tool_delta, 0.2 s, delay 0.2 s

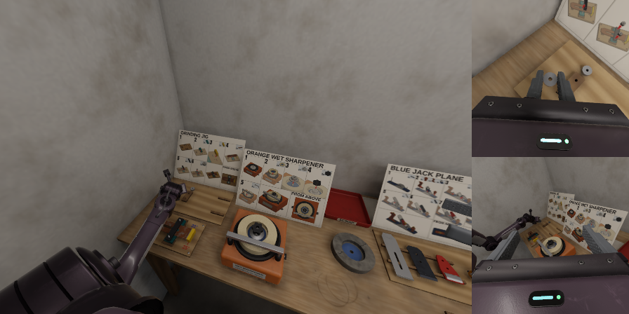R 377 256 175, -67 19 72, 74 24 62, 110. L -314 653 603, -28 71 65, 92 0 40, 23. Base. Camera 723, 0 58 81, 100 0 0

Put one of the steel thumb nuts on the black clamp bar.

R500500500500500500500 L461498458478500522477 B500500500
